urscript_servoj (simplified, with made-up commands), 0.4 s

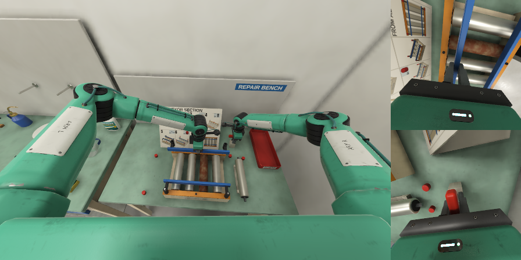R joints 75 31 -115 65 -88 55 130, 672 -274 928, 0 0 -100, 100 -7 0, 15. L joints 87 11 -116 94 84 -64 -9, 525 -22 1045, 1 -1 -100, -100 7 -1, 11. Torso joints 887. Base. Camera 136 -3 1674, 65 0 -76, -1 -100 0
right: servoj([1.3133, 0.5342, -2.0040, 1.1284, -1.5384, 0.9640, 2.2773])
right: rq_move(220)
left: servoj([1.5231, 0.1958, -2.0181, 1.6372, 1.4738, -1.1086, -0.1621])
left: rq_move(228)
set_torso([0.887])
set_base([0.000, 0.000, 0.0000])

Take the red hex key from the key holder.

right: servoj([1.3207, 0.5301, -2.0194, 1.1287, -1.5251, 0.9557, 2.2770])
right: rq_move(255)
left: servoj([1.5945, 0.2822, -2.0214, 1.7200, 1.5096, -1.1609, 0.0129])
left: rq_move(255)
set_base([0.000, 0.000, -0.0001])
